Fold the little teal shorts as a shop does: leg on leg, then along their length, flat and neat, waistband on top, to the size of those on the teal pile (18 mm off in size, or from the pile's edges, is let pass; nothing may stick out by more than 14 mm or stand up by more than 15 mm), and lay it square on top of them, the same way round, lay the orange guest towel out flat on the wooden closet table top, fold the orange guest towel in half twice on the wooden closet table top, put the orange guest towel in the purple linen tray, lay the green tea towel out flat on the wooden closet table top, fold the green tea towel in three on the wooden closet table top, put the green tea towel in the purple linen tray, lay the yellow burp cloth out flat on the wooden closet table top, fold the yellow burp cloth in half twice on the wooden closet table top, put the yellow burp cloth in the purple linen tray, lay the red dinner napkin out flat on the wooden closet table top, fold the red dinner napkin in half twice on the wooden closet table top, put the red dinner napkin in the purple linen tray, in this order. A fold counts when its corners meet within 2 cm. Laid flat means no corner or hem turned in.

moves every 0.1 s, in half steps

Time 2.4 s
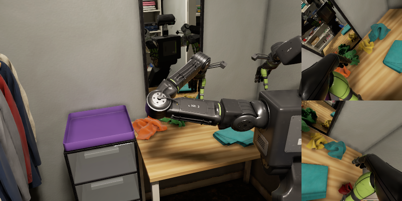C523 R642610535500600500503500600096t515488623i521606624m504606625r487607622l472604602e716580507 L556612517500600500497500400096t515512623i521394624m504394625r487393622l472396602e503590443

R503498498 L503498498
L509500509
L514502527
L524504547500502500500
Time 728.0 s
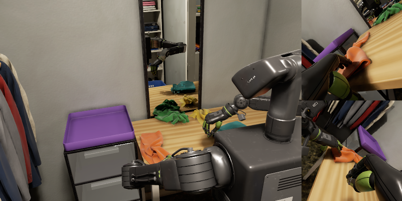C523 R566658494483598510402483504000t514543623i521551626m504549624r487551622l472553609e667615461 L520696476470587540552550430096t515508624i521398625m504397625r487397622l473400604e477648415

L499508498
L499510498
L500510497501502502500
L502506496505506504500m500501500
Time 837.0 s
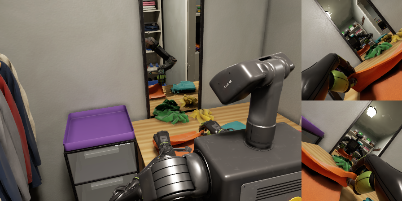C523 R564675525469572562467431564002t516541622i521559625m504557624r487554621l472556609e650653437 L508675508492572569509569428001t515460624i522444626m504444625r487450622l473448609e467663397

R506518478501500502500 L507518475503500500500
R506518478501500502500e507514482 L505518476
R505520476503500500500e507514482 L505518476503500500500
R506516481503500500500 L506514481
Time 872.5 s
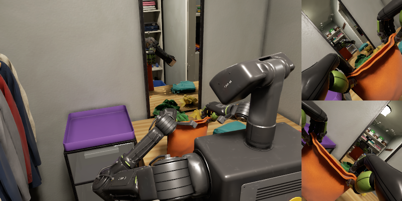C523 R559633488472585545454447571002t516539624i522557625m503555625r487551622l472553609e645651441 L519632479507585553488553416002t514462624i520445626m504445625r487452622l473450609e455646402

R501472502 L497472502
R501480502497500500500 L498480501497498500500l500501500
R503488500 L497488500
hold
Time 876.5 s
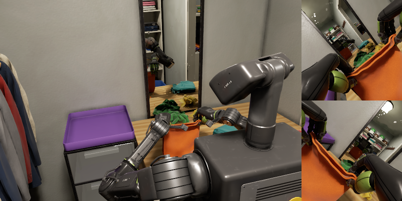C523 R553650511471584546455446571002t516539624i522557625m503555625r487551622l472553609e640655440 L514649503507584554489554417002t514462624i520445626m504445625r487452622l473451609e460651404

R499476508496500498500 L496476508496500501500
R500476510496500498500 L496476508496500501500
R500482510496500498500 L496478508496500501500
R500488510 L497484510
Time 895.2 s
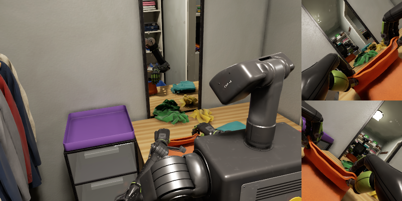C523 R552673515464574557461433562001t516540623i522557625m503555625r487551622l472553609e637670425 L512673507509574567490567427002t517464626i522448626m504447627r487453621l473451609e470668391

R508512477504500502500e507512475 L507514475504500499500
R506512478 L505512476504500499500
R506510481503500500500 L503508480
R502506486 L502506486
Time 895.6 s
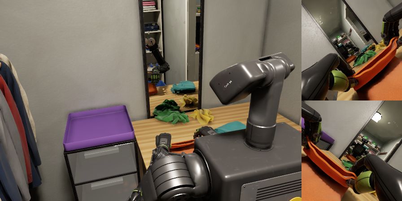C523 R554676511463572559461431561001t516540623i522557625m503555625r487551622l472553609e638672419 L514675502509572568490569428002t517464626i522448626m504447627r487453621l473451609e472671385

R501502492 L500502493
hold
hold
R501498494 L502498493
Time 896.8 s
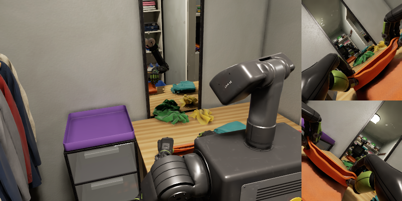C523 R556677503462571559462430560001t516540623i522557625m503555625r487551622l472553609e640675412 L516677495510571570491570430002t517464626i522448626m504447627r487453621l473451609e473674379

R503502483503500500500 L505502484503500500500
R504504485 L505504484
R504504485 L503504483
R502504486 L502506486
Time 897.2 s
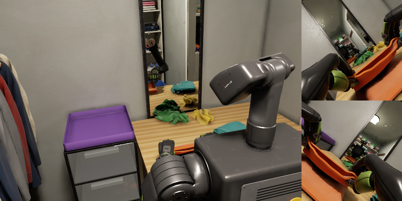C523 R557678500462570560462429559001t516540623i522557625m503556625r487551622l472553609e641676408 L517678492509570570491571430002t517464626i522448626m504447627r487453621l473451609e474675375

R502506486501500502500 L502508486
R504508485 L504508485503500500500
R505506486 L505508486
R502506489 L505506489
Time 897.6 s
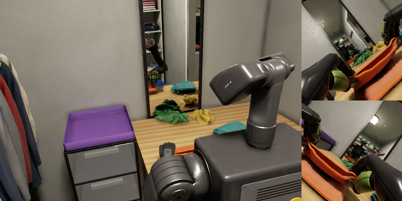C523 R557680498462570561463428559001t516540623i522557625m503556625r487551622l472553609e641677405 L517680489509570571491572431002t517464626i522448626m504447627r487453621l473451609e475676372

R500504493 L502504493
hold
R500498497
hold
L500498497
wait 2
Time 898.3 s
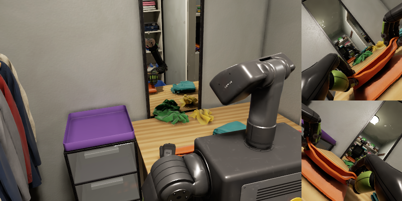C523 R557681497462570561463428559001t516540623i522557625m503556625r487551622l472553609e641678404 L517681489509570571491572431002t517464626i522448626m504447627r487453621l473451609e476677371

R502502496 L502500496
R504504492 L502504493
R503508488 L503508490
R502508486 L503510490
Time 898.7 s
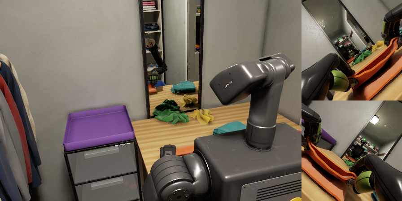C523 R558683496462570560463428559001t516540623i522557625m503556625r487551622l472553609e641678402 L518682488509570571491572431002t517464626i522448626m504447627r487453621l473451609e477677370

R501508487 L501510492
R502508489 L500508493
R501510492 L499510496
R501510494 L500510497
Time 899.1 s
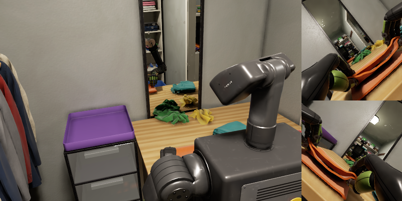C523 R558685494462570561463428559001t516540623i522557625m503556625r487551622l472553609e641679399 L518685487509570571491572431002t517464626i522448626m504447627r487453621l473451609e478678368

R500510497 L500510497
R500510500 L500510497
R500508500 L500508497
R499506498 L500506497
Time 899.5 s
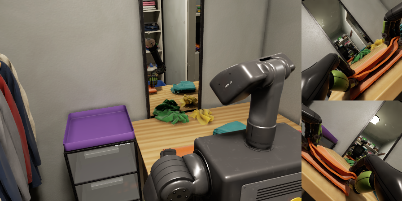C523 R558687494462570561463428559001t516540623i522557625m503556625r487551622l472553609e640679398 L518687486509570571491572431002t517464626i522448626m504447627r487453621l473451609e479679367

R499504498 L499506498
R500502500 L500504500
L500502500
hold
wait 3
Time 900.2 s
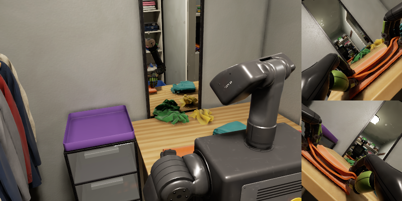C523 R558688494462570561463428559001t516540623i522557625m503556625r487551622l472553609e639680398 L518688486509570571491572431002t517464626i522448626m504447627r487453621l473451609e480679366

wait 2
R500496500 L500498500
hold
R498494501t500510496i499493498m501497499r500502500l500502500 L501494502t500482494i499508497m500505497r500498501l499498500
R497492502t499500500i499499500m501502500r500507500l500506500 L502492503t499492497i499501499m500501498r500493501l500495500
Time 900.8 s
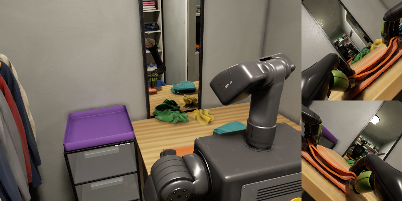C523 R558687494462570561463428559002t516540624i522557625m504556625r487552622l473554609e639679398 L518687487509570571491572431002t517464626i522448626m504446627r487452622l472450609e480679367

R498490504t499494500i499503500m500505500r500507499l500507500 L501492504t498502498i499497498m500493498r500487501l499488501
R498492504t499491501i500506500m500507500r500510500l500508500 L501492504t498499498i499496499m500498498r500493500l499493500
R497492502t499489500i500508500m500509500r500509500l500507500 L500492507t498507498i500487498m500489499r500488500l500491500
R497492502m500506500r500507500l500508500 L502490506t499504499i500489498m500494500r500495499l500494499
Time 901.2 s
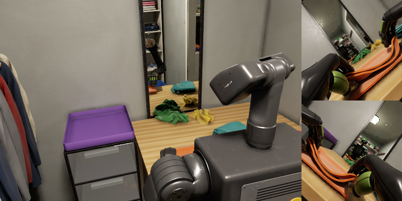C523 R557686495462570561463428559022t515528624i521565625m504565625r487564621l473565609e639679400 L518686488509570571491572431017t515469624i521437624m504436625r487437622l472438609e479679369

R497492502t500493500i500507500m500507500r500508500l500509500 L501492504t499512500i500486499m500488500r500492499l500491500
R497494502t500495500i500505500r500506500l500508500 L501494502t500507501i500494501m500494501r500493500l500491500
R500496500t500495500i500505500m500505500r500506500l500506500 L500494500t501507500i500495501m500494500r500492500l501491500
L500494497t501503500
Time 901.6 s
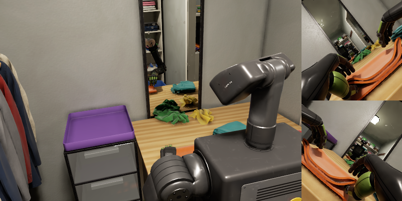C523 R557685496462570561463428559032t515523624i521571625m504571625r487571621l473573609e639679401 L518685489509570571491572431032t515477624i521429625m504429625r487430621l473428609e479678369

R506498491 L499494491i500499500r500497500l500497500
R509498486 L497496482
R511496482 L497496475
R512496479 L498496470
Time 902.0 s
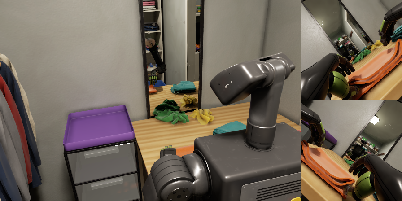C523 R558685493462570561463428559034t515522624i521571625m504572625r487572621l473574609e641679399 L518685485509570571491572431034t515478624i521429625m504428625r487428622l472426609e478678367

R514498475 L498496470
R516496474 L498498470
R515496477 L497496472
R512496479 L497496475
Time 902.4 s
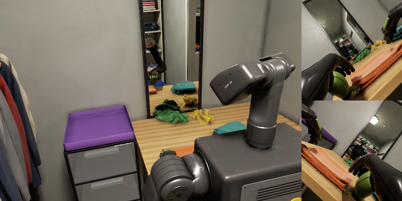C523 R562684488462570561463428559034t515522624i521571625m504572625r487572621l473574609e644679394 L517684479509569571491572431034t515478624i521429625m504428625r487428622l472426609e477678361

R508494484 L496496481
R506492488 L498492487
R506488491 L500486490
R505482494 L501478492
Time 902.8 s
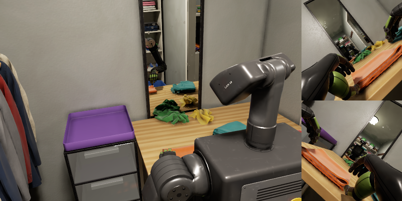C523 R563683485462570561463428559034t515522624i521571625m504572625r487572621l473574609e646678391 L517682476509569571491572431034t515478624i521429625m504428625r487428622l472426609e476678358

R504476495 L500476493
R502474496t500499500i500501500m500501500r500501500l500502500 L498476494t500502500i500498500m500498500r500498500l500497500
R503472498498496497500e528482532 L498478497496502501500e467484516
R507472502492492493500t500495500i500504500m500504500r500504500l500505500 L500480500491506501500t500506500i500494500m500494500r500494500l500494500
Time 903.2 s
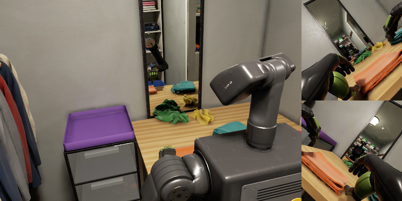C523 R564677485462571559461430559036t515521624i521572625m504573625r487573621l473575609e649676395 L516677475510571570490570430038t515479624i521427625m504427625r487426622l472424609e472676359

R510474507485488489500i500504500 L498482504487508502500l500495500
R514476509480484483500t500494500i500506500m500506500r500506500l500506500 L498484504482510503500t500506500i500494500m500495500r500494500l500495500
R521474512479482481500 L497486502479512505500t500507500i500494500m500494500r500494500l500495500
R527474513477482482500t500495500i500505500m500506500r500506500l500505500 L496488501479512505500r500495500l500495500
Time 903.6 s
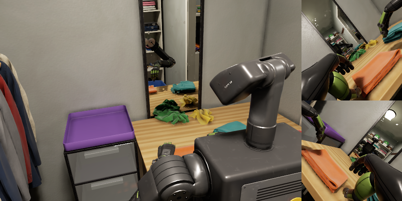C523 R567673487465583544446444563048t515515624i521579625m504579625r487579621l473582609e662663412 L516675476512580559482560422053t515487624i521419625m504419625r487419622l472417609e460668368

R528474514477482482500t500495500i500505500l500504500 L496488501479512505500t500508500i500493500m500492500r500493500l500493500
R529474516480484483500t500495500i500505500m500505500r500505500l500504500 L496488501481512504500t500505500i500495500m500495500l500496500
R526478516482486486500 L496492501484510502500t500506500i500494500m500494500r500494500l501497500
R521484512486490491500 L496494501487506502500l500497499
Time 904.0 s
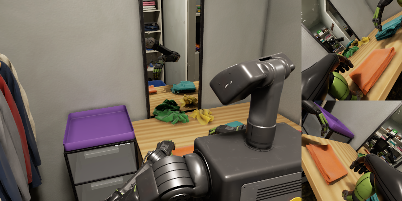C523 R573669490472592528433461563059t514510624i521584625m504584625r487585621l472587609e669646425 L515674476514587547474549416067t515494624i521412625m504412625r487412622l473410609e452659376

R511490505
hold
R500496497500500500500
hold
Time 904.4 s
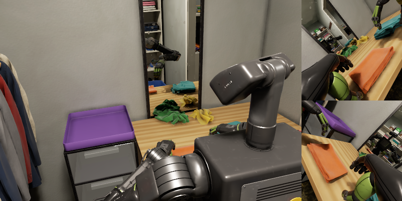C523 R574668490473593526432462563059t514510624i521584625m504584625r487585621l473587609e670643427 L515674476514588545474547416070t515495624i521411625m504411625r487411622l473409609e451658378

hold
R492510496499502498500t501497500i500502500m500502500r500502500l500502500 L501506502497498500500t500502500i500498500m500498500r500498500l500498499
R482524493499506498500t501495500i500505500m500505500r500505500l500505499 L502514503494496502500t500505500i500495500m500495500r500495500l500496498
R471538491496512498500t500494500i500506500m500506500r500506500l500505499 L504522505491494501500
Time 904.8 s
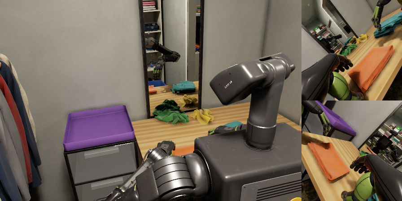C523 R572672490474593526434464566066t515506624i521587625m504588625r487588622l472590609e668646427 L515676476512590543475544414076t515498624i521408625m504408625r487407622l473409609e452658379

R465544489495516496500 L504528505490490503500t500504500i500496500m500496500r500496500l499494498
R465546489496516495500t500493500i500506500m500506500r500506500l500505498 L506530505487488502500t500504500i500496500m500496500r500496500l499494498
R467542489496516495500t500496500i500504500m500504500r500504500l500503499 L505528504487490502500t500505500i500495500m500495500r500495500l499493497
R473538490495516496500t500492500i500508500m500508500r500508500l500507497 L505524504488490504500t500505500i500495500m500495500r500495500l499495497
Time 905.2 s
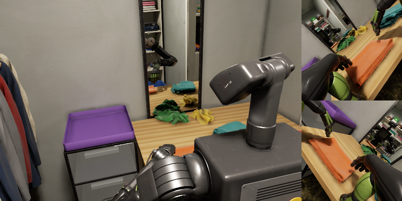C523 R565681488480595525441468574079t515500624i521594625m504594625r487594622l472595607e659656426 L516683477508593535481536408087t515504624i521402625m504402625r487402622l472402606e457662382

R477534492495516496500t500496500i500504500m500504500r500504500l500504498 L504522505488488504500t500504500i500496500m500496500r500495500l500496498
R485528496496516495500t500492500i500505500m500507500r500507500l500506497 L504520502488490504500t500504500i500497500m500496500l500496498
R492524496496512495500i500504500 L503518500490492503500l500499500
R498522497498506497500 L502518499l500499500
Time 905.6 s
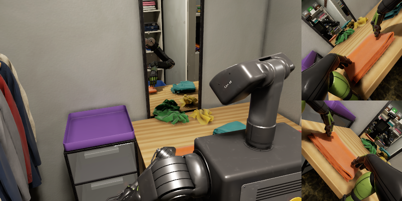C523 R562688487485596523448473581095t515491624i521601625m504601625r487602622l472602604e651663425 L517687478504596527487528405096t515509624i521398625m504398625r487398622l472399604e461664385

R500520497 L500518497
R499516498 L500518497
R499514498e502500499 L499514498
R499512498 L499510498
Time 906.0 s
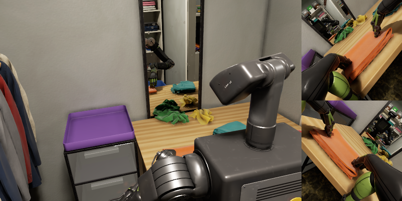C523 R562692487486596523448473581096t515491624i521602625m504602625r487602622l472602604e651664424 L516691478504596527487528405096t515509624i521398625m504397625r487398622l473400604e462665384

R503510498501502502500 L500510497
R503508490505500504500 L502508489504500499500
R504506482509500506500 L503506480512500499500
R505510479517500510500 L505510479520500497500
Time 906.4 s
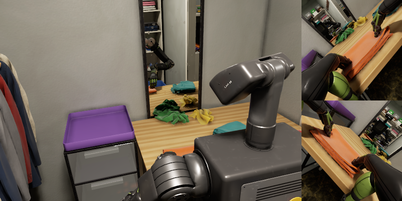C523 R563694485481593530450464579096t515491624i521603625m504603625r487602622l472602604e653666418 L517693475505593535487536407096t515509624i521397625m504397625r487398622l473400604e462668377

R505514479523500515500i499499500 L505514479528500497500e506520444
R505514479525500517500 L505514479529500496500m501502500e512522439
R503512480523500515500 L506514481529500496500m501502501e521524437
R501512482522500513500i500498501m501499501 L507512482526500496500
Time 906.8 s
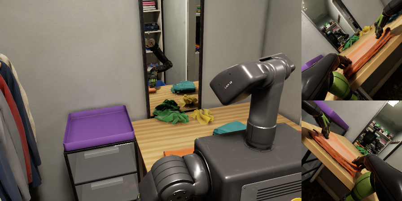C523 R563696482472585544454448572096t515491624i520603625m504603625r487602622l472602604e655670407 L518696473507585552489553416096t515509624i521397625m504397625r487398622l473400604e465671368

R501512482522500513500t500501500i500497501m501498501r500499500l500499500 L506512481525500497500t500498501i500502501r501503500l500501501
R501512482522500513500 L504510482525500497500t500499500m500503500r501500500l500499500
R501512482522500513500t500502501i500497501m500499500r500497500l500498501 L507510482525500497500t500498501i500503501m499500500r500502500l500501501
R501510484522500513500t500506502i500497501m500499500r500495500l500497502 L507510485525500497500t500493502i500504501m500501500r500504500l500502501
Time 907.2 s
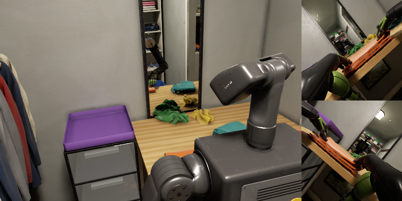C523 R563698479464574557460432562095t515492624i521602626m504602626r487600622l472600604e650676391 L519698470509574567490567427094t515507625i521399626m504398626r488399622l473401605e474677355

R501510487519500513500t500503500i500497500m500496499r500498500l500498501 L505508486525500497500t500497500i500502500m500504500r500502500l500501501
R501508487519500513500t500504501i500498501m500499500r500498500l500498501 L506508488525500497500t500495501i500501500m500502500r500502500l500501501
R501508484521500512500t500500499i501498500m500496500 L506510488525500497500t500485502i500507502m500505500r500502500l500502501
R501510484518500511500t500501500m500499500r500496500l499499500 L505510486520498497500t500501500i500501500m500501500r500503500l500502501
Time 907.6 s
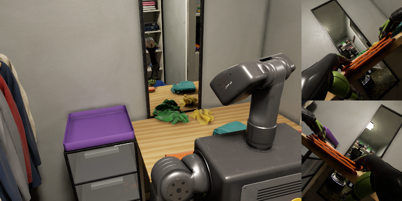C523 R563699476457561567467421551087t515497625i521599626m504599625r487597622l473596607e633681371 L521699467511560579492580440079t515496627i521402627m504401625r488403622l473403606e499682342

R501510484517502510500t500507501i500496501m500497500e393500435 L504510485518498497500t500493501i500505501m500503500
R501506487512502506500t499500500i499500500m500499500e425496458 L503506490513500498500t500507498i500498499r499500500l499500500
R501504492508500504500t500506501i500497501m500497501e460496480 L501504494509500499500r500499500
R500502497t500497499i500501500m500499500e487498492 L500502497t500506498e513498498
